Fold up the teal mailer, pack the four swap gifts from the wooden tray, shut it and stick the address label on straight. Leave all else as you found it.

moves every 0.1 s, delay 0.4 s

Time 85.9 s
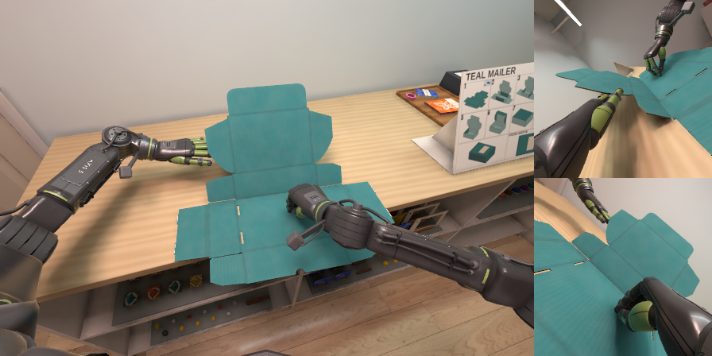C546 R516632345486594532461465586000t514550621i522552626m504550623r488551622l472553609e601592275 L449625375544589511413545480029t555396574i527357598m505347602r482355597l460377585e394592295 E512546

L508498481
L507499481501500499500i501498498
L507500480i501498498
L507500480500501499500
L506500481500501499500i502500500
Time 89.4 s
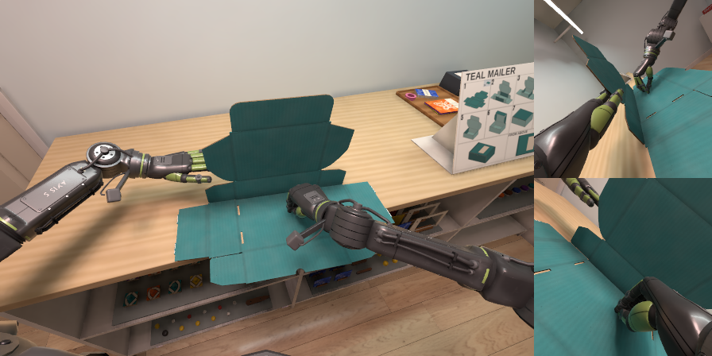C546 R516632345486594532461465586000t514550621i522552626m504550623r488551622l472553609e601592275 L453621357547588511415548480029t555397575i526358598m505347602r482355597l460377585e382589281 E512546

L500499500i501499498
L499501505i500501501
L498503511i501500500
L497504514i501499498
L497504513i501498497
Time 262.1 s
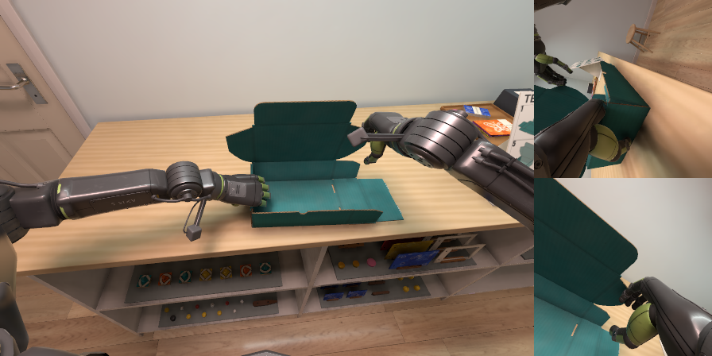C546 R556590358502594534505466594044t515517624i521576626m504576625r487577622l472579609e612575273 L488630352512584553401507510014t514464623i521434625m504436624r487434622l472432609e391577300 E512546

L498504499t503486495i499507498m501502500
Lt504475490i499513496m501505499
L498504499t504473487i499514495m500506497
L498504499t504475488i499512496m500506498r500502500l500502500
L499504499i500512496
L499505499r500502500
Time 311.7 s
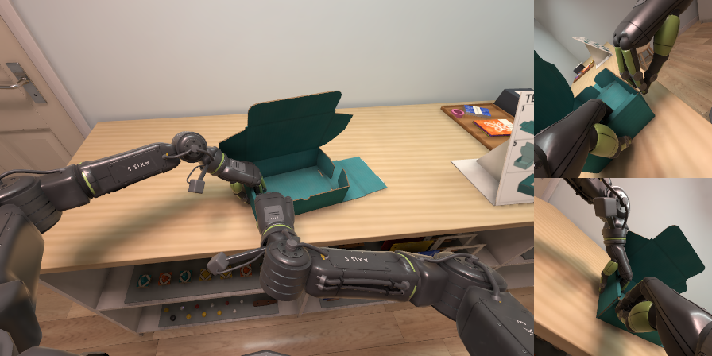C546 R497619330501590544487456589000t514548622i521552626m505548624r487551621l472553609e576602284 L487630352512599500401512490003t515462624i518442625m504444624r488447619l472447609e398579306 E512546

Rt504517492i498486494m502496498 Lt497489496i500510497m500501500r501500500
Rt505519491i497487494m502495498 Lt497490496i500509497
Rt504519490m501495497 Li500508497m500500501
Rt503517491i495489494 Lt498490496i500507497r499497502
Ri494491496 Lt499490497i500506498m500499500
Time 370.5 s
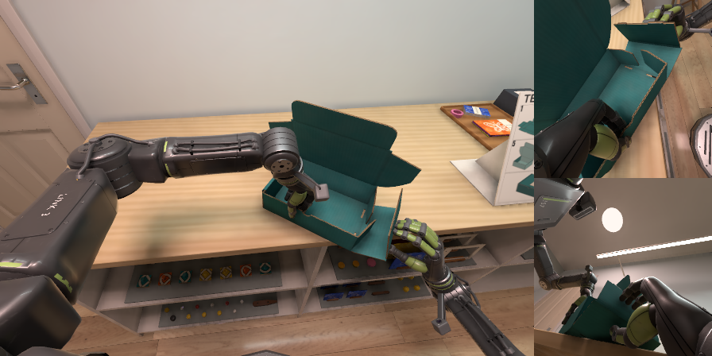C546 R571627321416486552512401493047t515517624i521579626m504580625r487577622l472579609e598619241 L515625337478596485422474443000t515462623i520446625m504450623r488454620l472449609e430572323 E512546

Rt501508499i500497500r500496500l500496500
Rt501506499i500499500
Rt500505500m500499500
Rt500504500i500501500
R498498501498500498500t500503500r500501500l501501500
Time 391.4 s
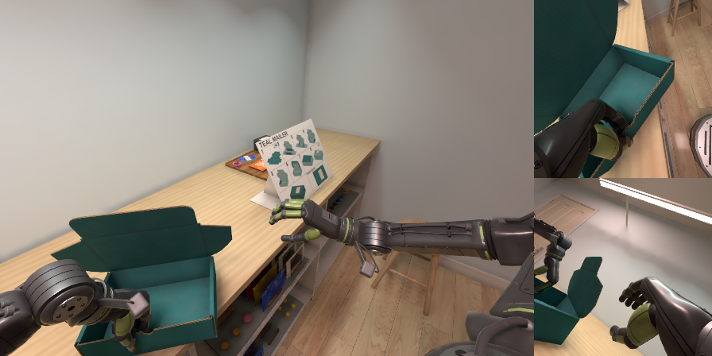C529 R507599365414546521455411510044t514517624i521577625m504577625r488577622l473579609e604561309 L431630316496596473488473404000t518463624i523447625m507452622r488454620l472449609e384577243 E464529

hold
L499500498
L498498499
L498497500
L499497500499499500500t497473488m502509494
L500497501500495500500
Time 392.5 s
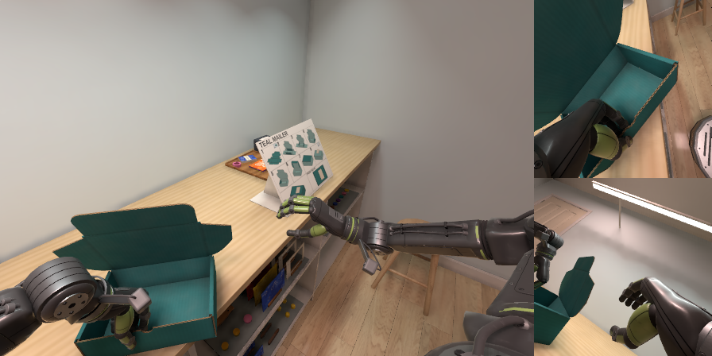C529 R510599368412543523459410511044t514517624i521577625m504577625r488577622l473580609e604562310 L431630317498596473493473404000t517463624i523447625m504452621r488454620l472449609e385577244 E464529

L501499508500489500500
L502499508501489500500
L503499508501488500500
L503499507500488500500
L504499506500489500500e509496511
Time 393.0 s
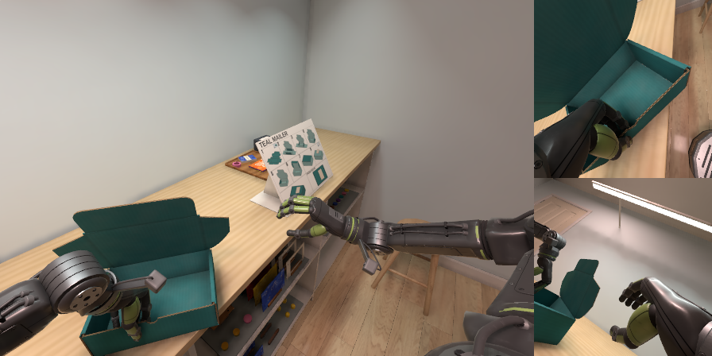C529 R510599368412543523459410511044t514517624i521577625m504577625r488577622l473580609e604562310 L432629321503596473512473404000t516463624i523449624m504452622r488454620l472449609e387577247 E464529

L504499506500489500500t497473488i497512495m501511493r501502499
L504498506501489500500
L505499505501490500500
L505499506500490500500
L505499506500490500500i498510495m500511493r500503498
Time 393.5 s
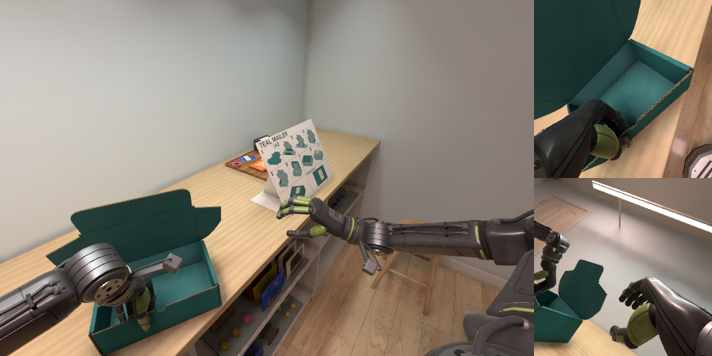C529 R510600368412543523459410511044t514517624i521577625m504577625r488577622l473580609e604562310 L434630325508597476533474409000t516463624i523449624m504452622r488453621l472449609e391577252 E464529

R500498499 L505499506500490500500
L505500506501490500500
L505500506501489500500
L506499506500489500500t500473488i499509496m501512493
L507499507500490500500
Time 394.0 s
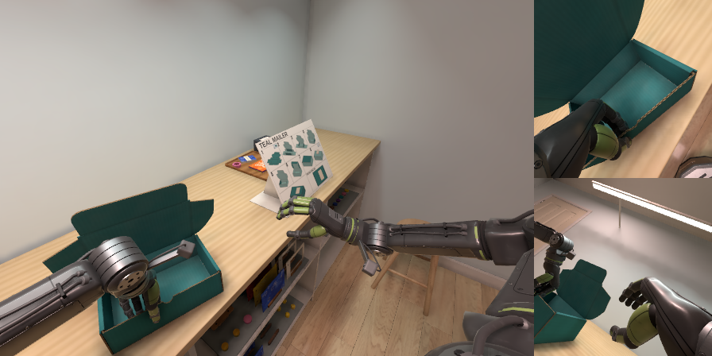C529 R510600368412543523459410511044t514517624i521577625m504577625r488577622l473580609e603562310 L436630329512597478550475417000t514463624i521449624m504451622r488453620l472449609e396577257 E464529

L507499506500490501500
L507499506501490500500
L508498506501490500500
L508498506500490500500
L509499506500490500500
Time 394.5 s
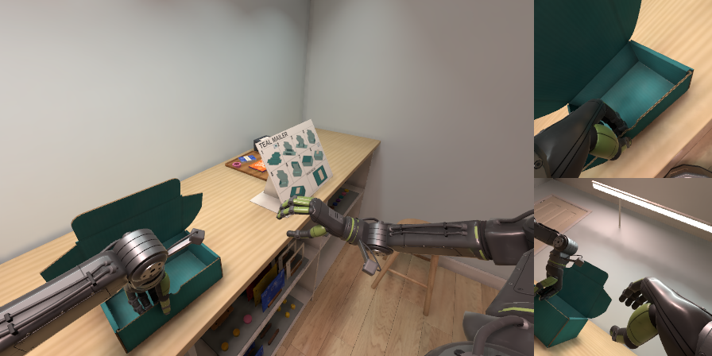C529 R510600368412543523459410511044t514517624i521577625m504577625r488577622l473580609e603562310 L440630334516597482565476428000t515463624i520449624m505451622r488454620l472449609e402578262 E464529

L509499506501490500500t500472487i500508496m500512492
L509499506501490500500
L505499503
L501500500500498500500
hold
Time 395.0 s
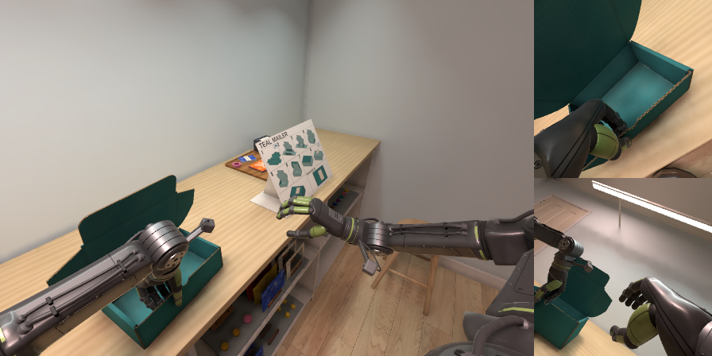C529 R510600368412543523459410511044t514517624i521577625m504577625r488577622l473580609e603562310 L444630338518597485577477440000t515463624i520449624m505451622r488454620l472449609e409578267 E464529

L500499498
E502501
E519509
Lt501473488i499508497m501513492 E548523
E578538
E596546
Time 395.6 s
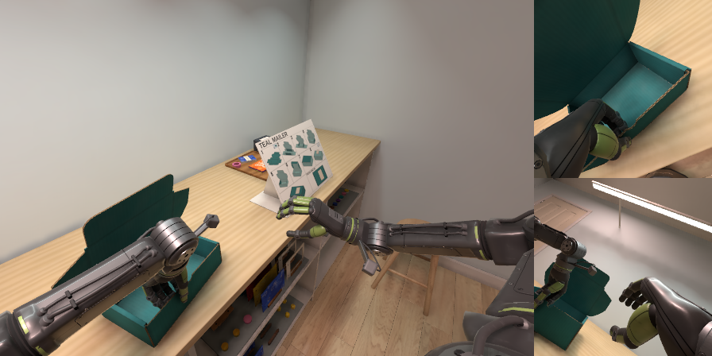C529 R510600368412543523459410511044t514517624i521577625m504577625r488577622l473580609e603562310 L446630340519597488582478447000t514463624i521449624m504451622r488454620l472449609e413578269 E464529

E594545
E571534
hold
hold
Lt502473488i500507497m501513491r501502499
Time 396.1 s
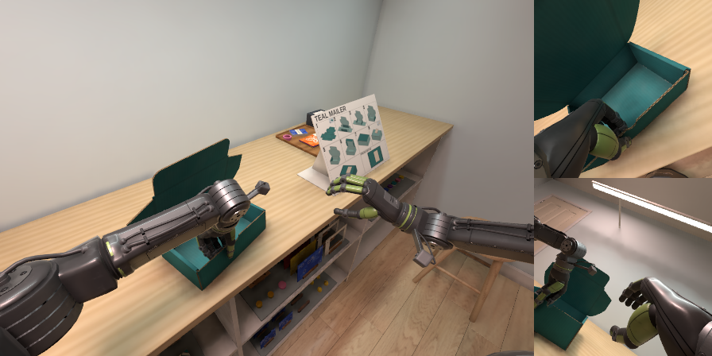C536 R547597360422543546463410522044t514517624i521577625m504577625r488577622l473580609e621559279 L479627350515597483565478427000t514463624i520449624m504451622r488454620l472449609e427576291 E480536

hold
hold
hold
hold
L499497499t501486495i500504499m501507496r500501500e502493502
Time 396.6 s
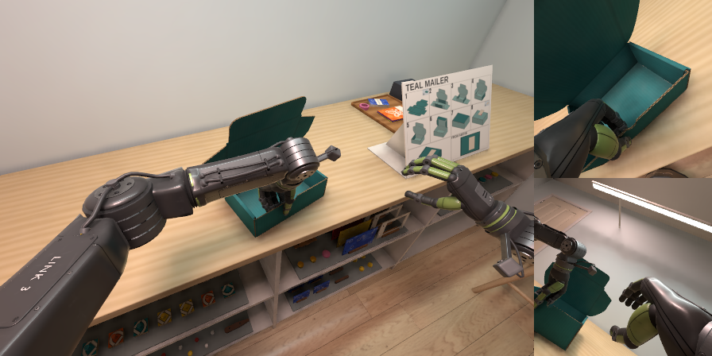C543 R577595344435543563470410530044t514517624i521577625m504577625r488577622l473580609e630557247 L509625352510597480545478413000t515463624i520449624m504451622r488454620l472449609e444573307 E494543

L499496499t499500500i500501500m500501500r499500500
L499495499t500502500i500498500m500498500r500498500l500498500
L499495499t499504500i500496500m499496500r500497499l500495500
Lt500509500i500490500m499489502r500483501l499487500
Lt500512500i500484501m499483503l499485500
Lt500508500
Lm500491501r500490501l500491500
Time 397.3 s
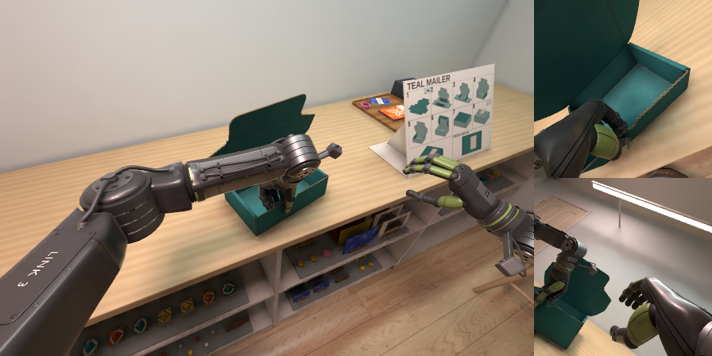C543 R577594344435543563470410530044t514517624i521577625m504577625r488577622l473580609e630556247 L509624352510597480545478413000t515464624i520448625m505451622r488453620l472449609e444571307 E494543

Ll501495500
L499498499
R499494499e500496501 L499494499e502491500
R499485499e500487501 L499486499e502483500
R499477499e500479501 L499478499l500499500e502478500
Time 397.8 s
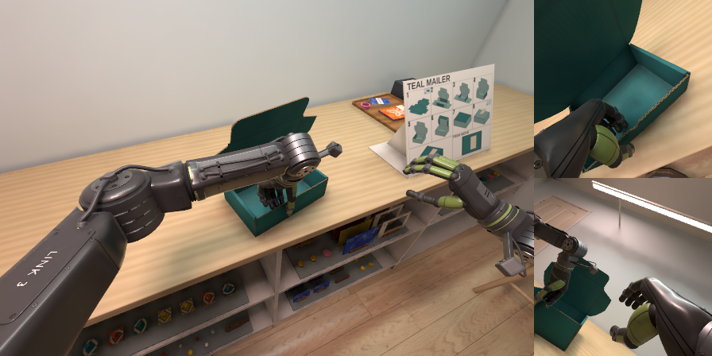C543 R577594344436543563470410530044t514517624i521577625m504577625r488577622l473580609e630556247 L509623352510597480545477414029t515476624i520431626m504433625r488435621l471432609e444570307 E494543

R499475499e500477500 L499475499e502477500
R499475499e500478500 L499475499e502477500
R499478498e500479501 L499478499e502479500
R499484498e500483502 L499484498e502483500
R499492499
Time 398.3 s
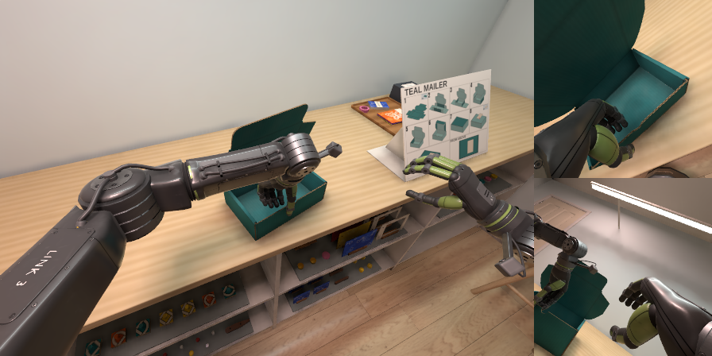C543 R577594344435543563470409530044t514517624i521577625m504577625r488577622l473580609e630556247 L509623352510597480545478414030t515476624i520431626m504431625r488430622l472429609e444569308 E494543

R499497499 L499498499
hold
hold
hold
hold
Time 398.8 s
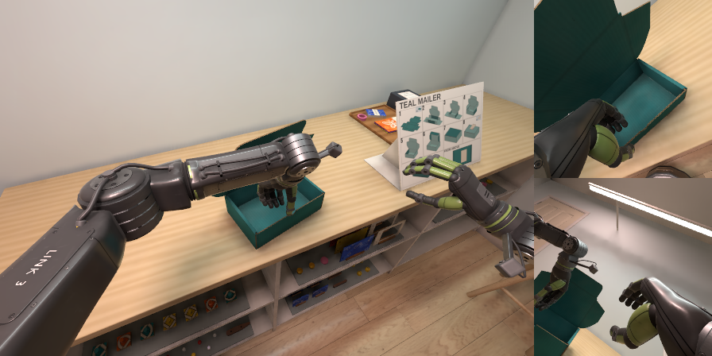C543 R578595344436543563470410530044t514517624i521577625m504577625r488577622l473580609e630557247 L509623352510597480545478414030t515476624i520431626m504431625r488430622l472428609e444570307 E494543

L499496500
L500488501502502499500
L502477503505505498500e496482502
L503467505507507497500e494471503
L503458505508509497500e491464502
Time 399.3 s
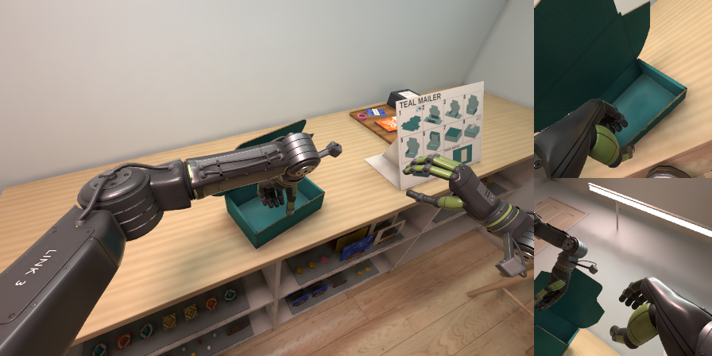C543 R577594344436543563470410530044t514517624i521577625m504577625r488577622l473580609e630557247 L509623352510597480545477414030t515476624i520431626m504431625r488430622l472428609e444569307 E494543

L503452502509511497500e490459500
L504447498510512496500e489452497
L503447494509512497500e488451493
L502446490509512498500e488450489
L501448486509512498500e488450485
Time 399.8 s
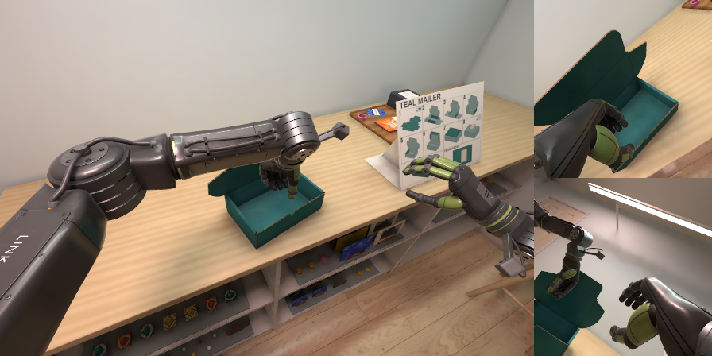C543 R577595344435543563470410530044t514517624i521577625m504577625r488577622l473580609e630557247 L511607355513599490533486407030t515476624i520431626m504431625r488430622l472428609e440559308 E494543

L499455483507511499500e489455482
L498460481506510499500e491460481
L498467482505508500500e492466482
L497474485504506500500e494473484
L498482488503505500500e496481487
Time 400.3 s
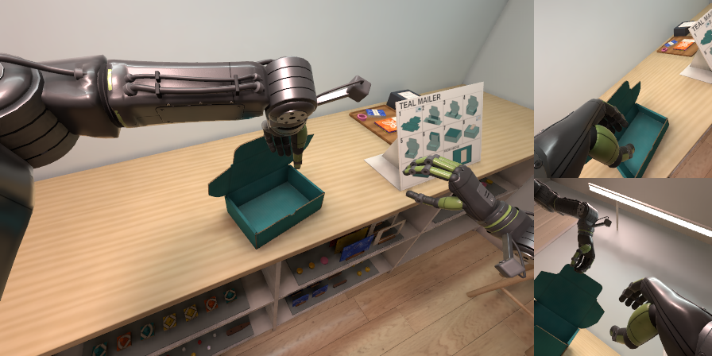C543 R578595344435543563470410530044t514517624i521577625m504577625r488577622l473580609e630557247 L513579351516599504510502401030t515476624i520431626m504431625r488430622l472428609e433531304 E494543

L498489492
hold
L499498498
hold
hold
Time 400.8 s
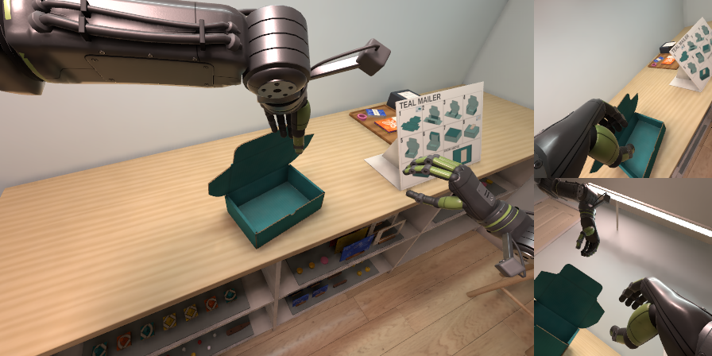C543 R578594344435543563470410530044t514517624i521577625m504577625r488577622l473580609e630557247 L512565344517598510497510401030t515476624i520431626m504431625r488430622l472428609e428514294 E494543

hold
B502498499
B505493496
B510487492
B514481489
B518475486
B522470483
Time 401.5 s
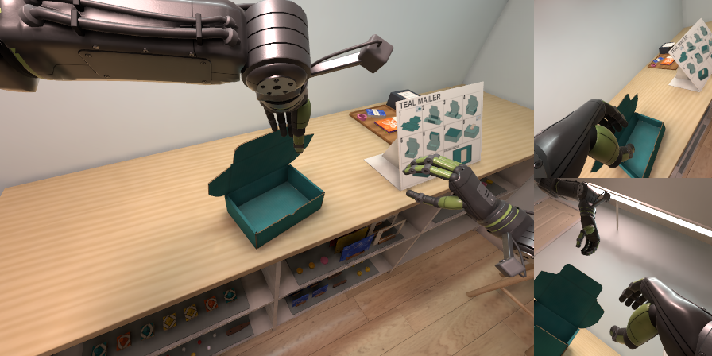C543 R578594344436543563470410530044t514517624i521577625m504577625r488577622l473580609e630557247 L512564343517598510498510401030t515476624i520431626m504431625r488430622l472428609e428513294 E494543

L500499500 B526465480
B529461477
B532456474
B534453472
B537450471
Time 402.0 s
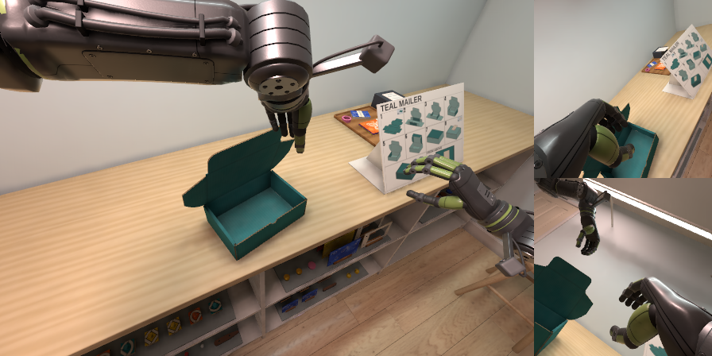C543 R578594344436543564470410530044t514517624i521577625m504577625r488577622l473580609e630557248 L513564343517598510498510401030t515476624i520431626m504431625r488430622l472428609e429513294 E494543

B539447469
B540444468
B541443467
B541442467
B541442467
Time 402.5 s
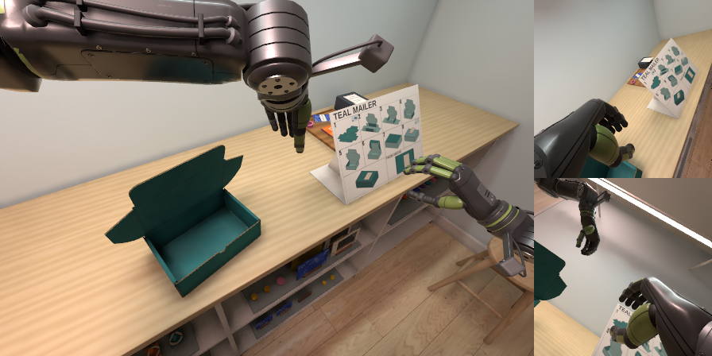C543 R578594344436543563470410530044t514517624i521577625m504577625r488577622l473580609e633557248 L512564343517598509498510401030t515476624i520431626m504431625r488430622l472428609e432513297 E494543

B541443467
B541444467
B539446469
B537448470
B535451471
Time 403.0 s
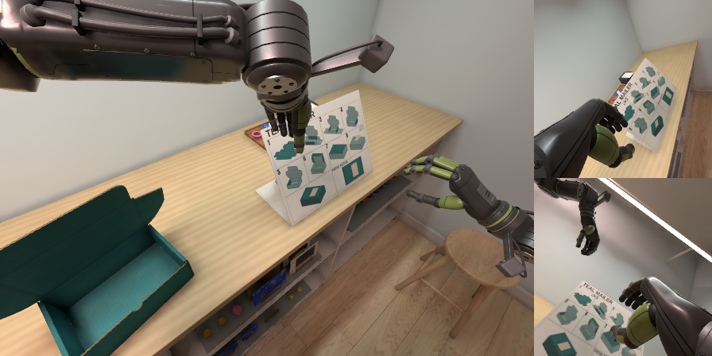C543 R578594344435543563470410530044t514517624i521577625m504577625r488577622l473580609e633557247 L512564343517598509498510401030t515476624i520431626m504431625r488430622l472428609e432513296 E494543

B533455473
B530459476
B527463479
B524468481
B521473484
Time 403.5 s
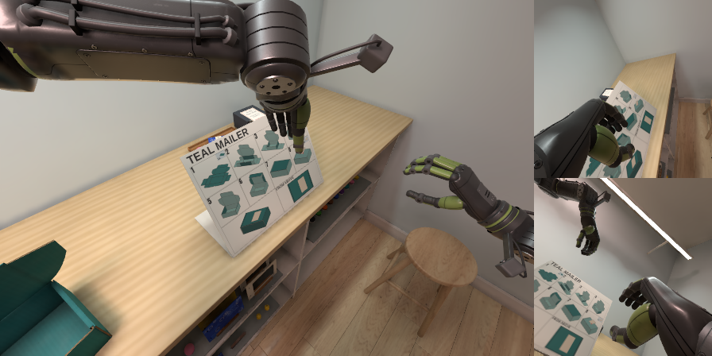C543 R577594344435543563470410530044t514517624i521577625m504577625r488577622l473580609e630556246 L512564343517598509498510401030t515476624i520431626m504431625r488430622l472428609e427513293 E494543

B516478487
B512484491
B508490494
hold
B505498496
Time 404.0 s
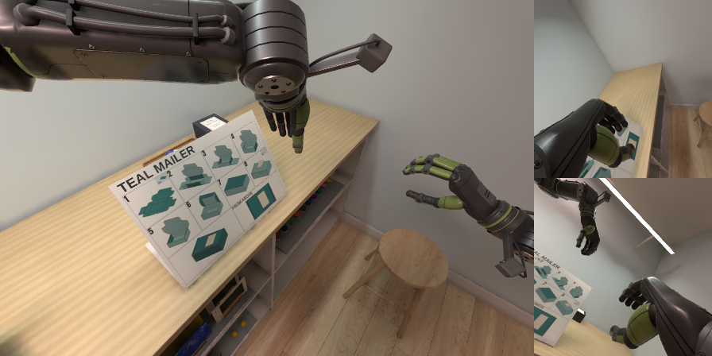C543 R577594344435543563470410530044t514517624i521577625m504577625r488577622l473580609e629556246 L511564343517598509498510401030t515476624i520431626m504431625r488430622l472428609e426513293 E494543

B514496490
B525492482
B535488475
B543485470
B548483466
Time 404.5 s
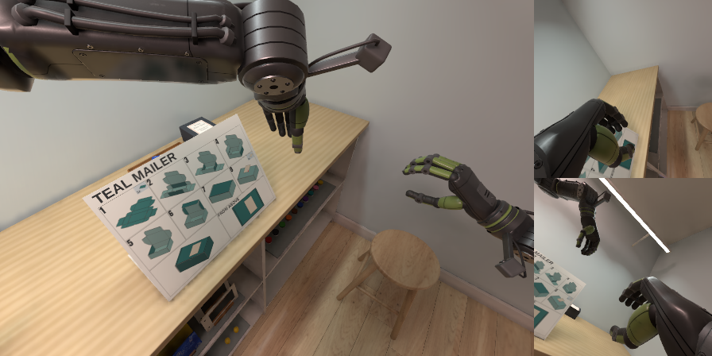C543 R577594344435543563470409530044t514517624i521577625m504577625r488577622l473580609e630556247 L511564343517598510498510401030t515476624i520431626m504431625r488430622l472428609e427513294 E494543

B551482464
B551483464
B548484466
B542485469
B535488474
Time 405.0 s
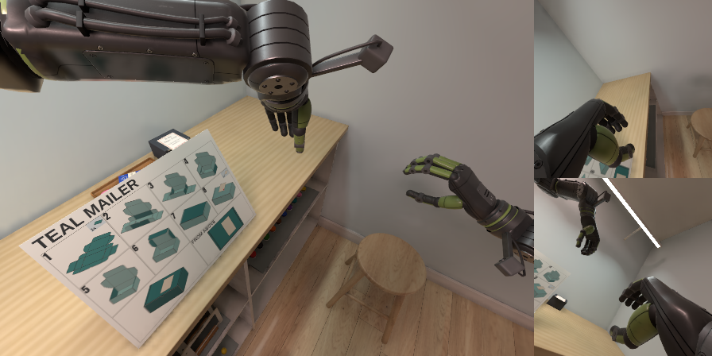C543 R578595344435543563470410530044t514517624i521577625m504577625r488577622l473580609e630557247 L512565343517598509498510401030t515476624i520431626m504431625r488430622l472428609e428513294 E494543

B526491481
B516495489
hold
hold
hold
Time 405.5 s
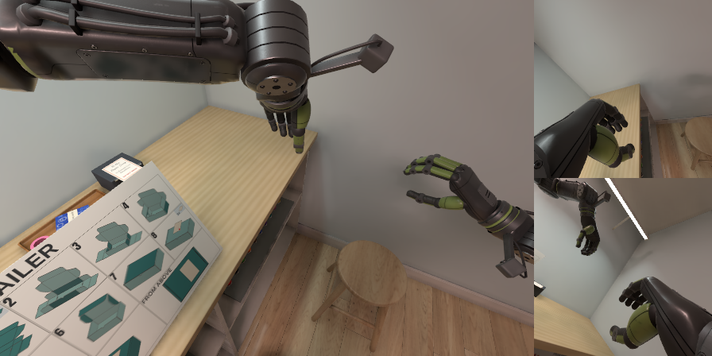C543 R578594343435543563470410530044t514517624i521577625m504577625r488577622l473580609e630556245 L512564342517598509498510401030t515476624i520431626m504431625r488430622l472428609e427513292 E494543

hold
hold
hold
hold
hold
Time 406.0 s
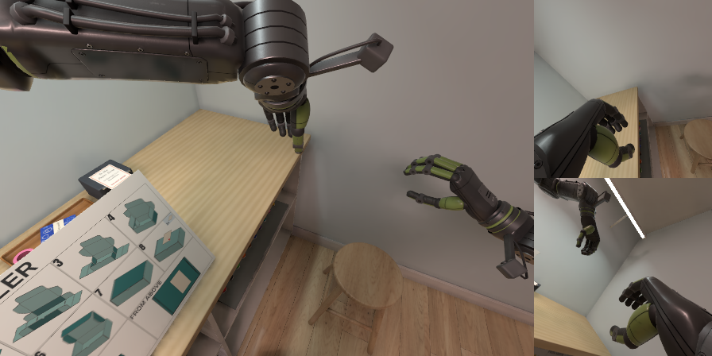C543 R577594344436543564470409530044t514517624i521577625m504577625r488577622l473580609e630556247 L512564342517598510498511401030t515476624i520431626m504431625r488430622l472428609e427513294 E494543

hold
hold
E503500
E521497
E552493
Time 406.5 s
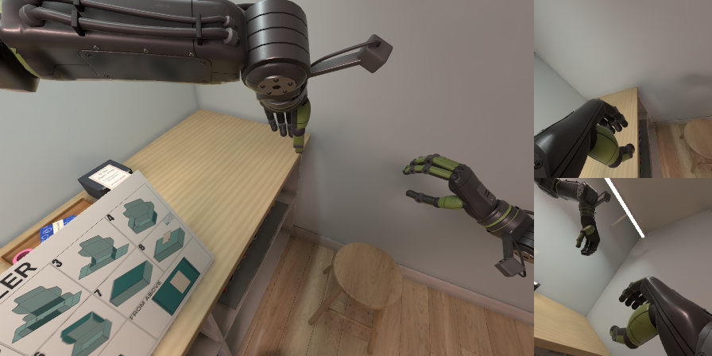C543 R577594344435543563470410530044t514517624i521577625m504577625r488577622l473580609e630557247 L512564343517598509498510401030t515476624i520431626m504431625r488430622l472428609e427513293 E494543

E586488
E614484
E631482
E633482
E621483
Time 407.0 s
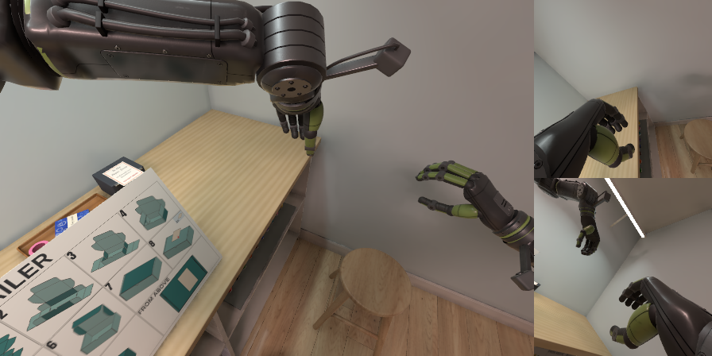C543 R587595337441543568472410533044t514517624i521577625m504577625r488577622l473580609e631557236 L521564342518598508489510401030t515476624i520431626m504431625r488430622l472428609e433513299 E499542

E595487
E559492
hold
hold
hold
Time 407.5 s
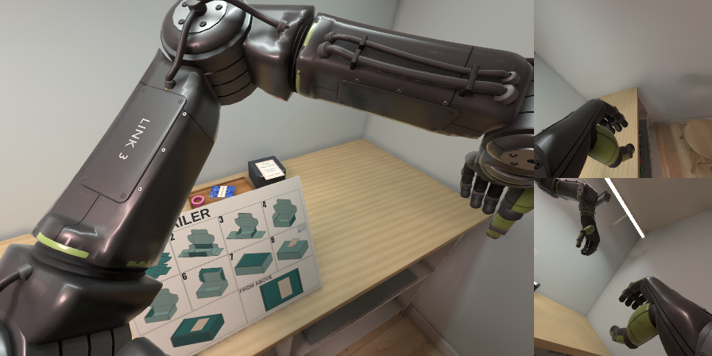C538 R631596268490543590495410542044t514517624i521577625m504577625r488577622l473580609e611559160 L580566308519598497436510424030t515476624i520431626m504431625r488430622l472428609e483515323 E533538

hold
hold
hold
L489497517501498500500t500502500i501498499m500498500r500498500l500498500
L479495534501496500500t500503500i501496499m500496500r500496500l500496500
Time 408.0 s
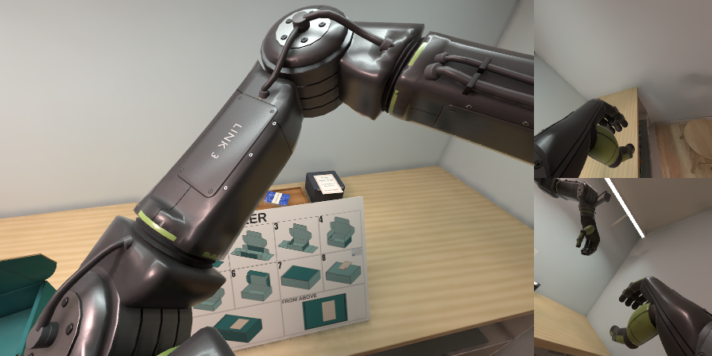C536 R637597231514543589507410542044t514517624i521577625m504577625r488577622l473580609e589559132 L598567284518598492418510444030t515476624i520431626m504431625r488430622l472428609e508516323 E549536

L474495541501495500500i500497500
L474497540501495501500t500504500i500496500m500496500r500496500l500496500e472500518
L475497539502495501500
L476496537502495500500t500504500i500496500m500496500r500497500l500497500
L476496536502495501500
L475497537502495501500t500504500i500497500m500496500r500496500l500497500e471503512
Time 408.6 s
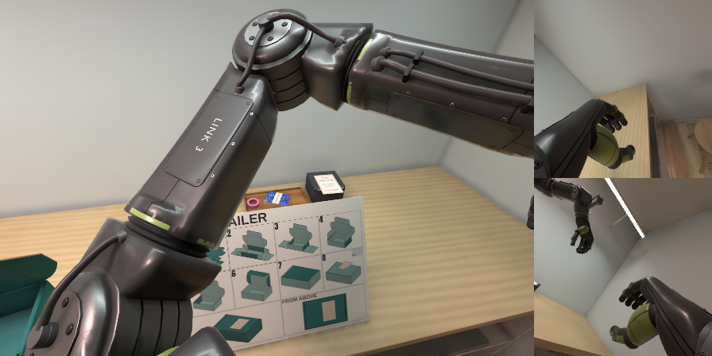C536 R637597231514543589507410542044t514517624i521577625m504577625r488577622l473580609e588559132 L591566295518598494421511440036t515478624i521427625m504428625r488427622l472425609e500516330 E549536

L474498537501495501500
L473498536501495500500t501504500i500497500m500497500r500496500l500496500
L473499535502495500500
L473500534502495501500t500504500i500496500m500497500r500497500l501497500e472506507
L473499533502495501500l501498500
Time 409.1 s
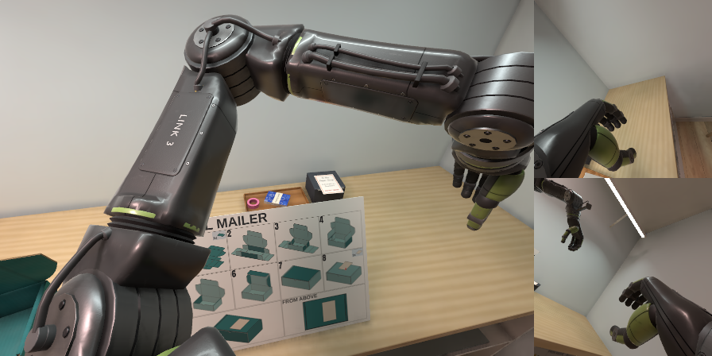C536 R637597231514543589507410542044t514517624i521577625m504577625r488577622l473580609e588559132 L577564318517598499427512433047t514484624i521422625m504422625r488422622l472420609e483518338 E549536

L473499533501495501500t500504500i500496500m500496500r500497500l501498500
L474499533501495501500r500497500l500498500
L474500533502495501500t500503500i500497500m500497500r500497500e475509503
L473500533501494501500
L473500531500494502500t500502500i500498500m500497500r500498500l500497500
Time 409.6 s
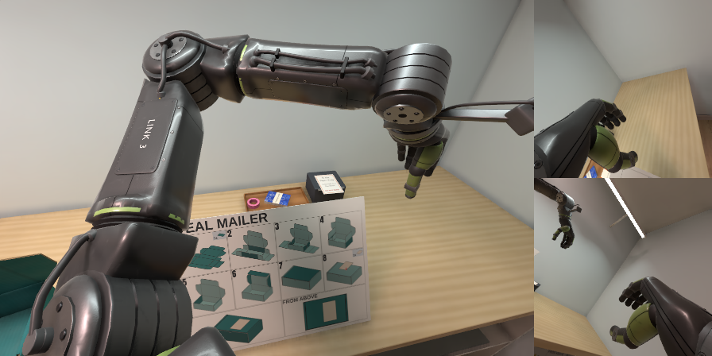C536 R637597230514543589507410542044t514517624i521577625m504577625r488577622l473580609e589559131 L564564335517599503433513427055t515488624i521418625m504419625r488418622l473416609e467522343 E549536

L472501530500494502500r500498500
L472504530500494502500t500502500i500498500m500497500r500497500l500499500e478510500
L472505529500495503500t500502500
L472505529500495503500t500503500i500497500m500498500r500498500l500499500
L472505530500494502500
